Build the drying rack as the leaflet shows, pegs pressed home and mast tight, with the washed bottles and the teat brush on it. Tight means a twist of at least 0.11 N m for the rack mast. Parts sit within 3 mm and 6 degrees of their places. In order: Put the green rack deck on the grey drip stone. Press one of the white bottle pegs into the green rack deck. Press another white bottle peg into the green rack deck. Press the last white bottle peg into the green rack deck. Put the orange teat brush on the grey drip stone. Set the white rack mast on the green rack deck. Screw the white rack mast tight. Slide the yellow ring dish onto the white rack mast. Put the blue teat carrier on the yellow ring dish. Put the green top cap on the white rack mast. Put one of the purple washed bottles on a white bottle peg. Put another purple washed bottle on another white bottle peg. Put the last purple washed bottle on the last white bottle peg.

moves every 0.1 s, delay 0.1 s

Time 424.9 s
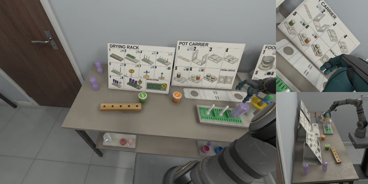C550 R618616348501600501514499599066t513500605i518579605m503578605e561550272 E505550

R446492525500498500500
R446493524500497500500
R445494523500497500500
R445496522500497500500
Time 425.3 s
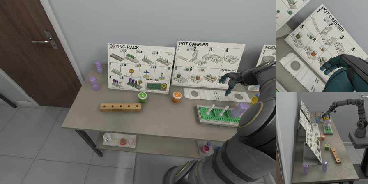C550 R597614357501600501510499599066t513500605i518579605m503578605e553547271 E505550

R444497522500497500500
R444500521500497501500
R444503520500497501500
R444505519500497500500
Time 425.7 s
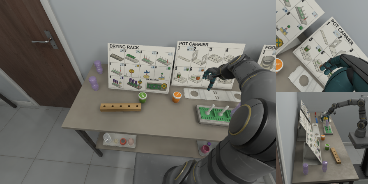C549 R578615364500600501508499600066t513500605i518579605m503578605e548547270 E505550

R444506518500496500500
R444506517500496500500
R444507517500496500500
R444507517500497500500
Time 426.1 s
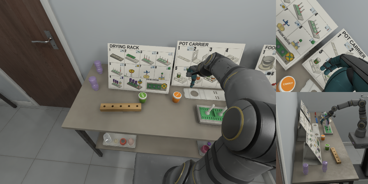C550 R562616369501600500504499600066t513500605i518579605m503578605e546547271 E505550

R444507517500497501500
R446506517500497501500
R449506516500497500500
R455505514500497500500
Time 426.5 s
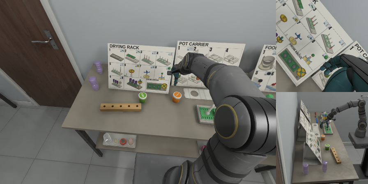C550 R541619376501600500500500600066t513500605i518579605m503578605e544548275 E505550

R462505511
R471503509501498500500
R479502506
R488501504
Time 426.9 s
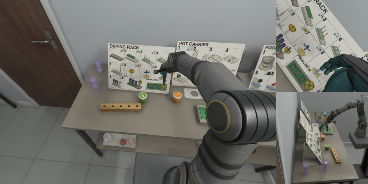C550 R531620379501600501498499600066t513500605i518579605m503578605e543549279 E505550

hold
hold
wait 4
R502500500
hold
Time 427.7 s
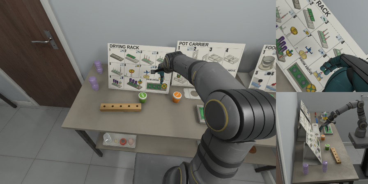C550 R530620379501600501498499600066t513500605i518579605m503578605e543549280 E505550

hold
hold
hold
B500505500
B501513500
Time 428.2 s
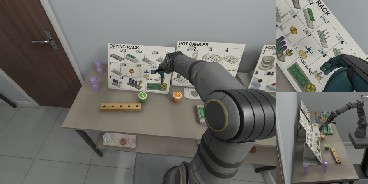C550 R530620379501600501498499600066t513500605i518579605m503578605e542549280 E505550

B501522500
B502531500
B502540500
R499500500 B503548500
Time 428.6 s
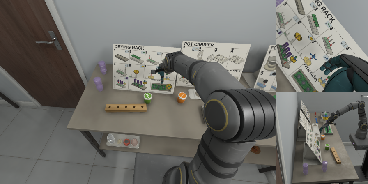C550 R522618377501600501496499600066t513500605i518579605m503578605e539546277 E505550

B503554500
B504560500
B504565500
B504569500
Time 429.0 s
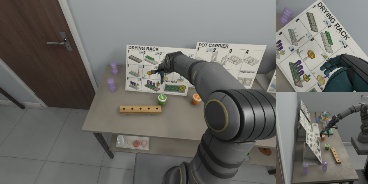C550 R525623380501600501497499600066t513500605i518579605m503578605e537551280 E505550

B504571500
B504572500
B504571500
B504570500
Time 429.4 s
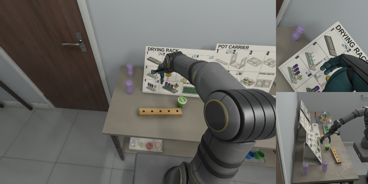C549 R525622381501600501496499600066t513500605i518579605m503578605e538550282 E505550

B504567500
B504563500
B503558500
B503552500
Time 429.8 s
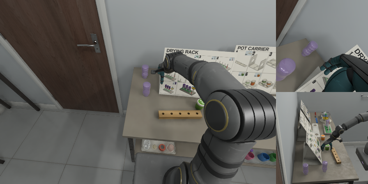C550 R527624378501600501497499600066t513500605i518579605m503578605e540552278 E505550

B503545500
B502536500
B501528500
B501519500
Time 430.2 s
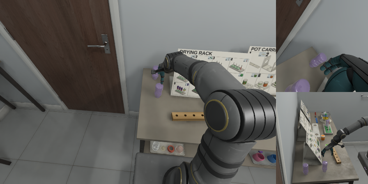C550 R528622378501600501496499600066t513500605i518579605m503578605e542550279 E505550

B501509500
hold
hold
hold
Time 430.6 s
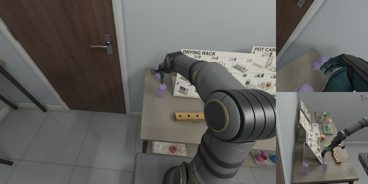C550 R531623378501600501497499600066t513500605i518579605m503578605e543551278 E505550

hold
hold
hold
R501501505t500498500i500502500m501502500
R502502510
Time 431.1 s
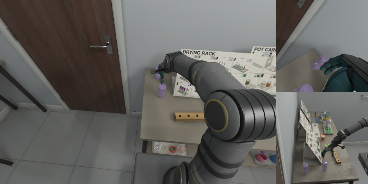C550 R530623378501600501497499600067t513500605i518580605m503579605e543551279 E505550

R503504518501500500500i500501500m500502500
R504506525
R504509533
R505511540502500500500
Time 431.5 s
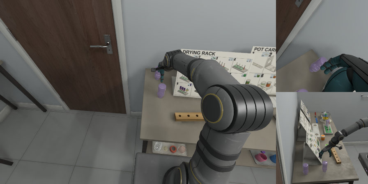C550 R531625386501600502497498600070t513498605i518581605m503581605e544555286 E505550

R506513546
R506514550503500501500
R506514552
R506515553503500500500
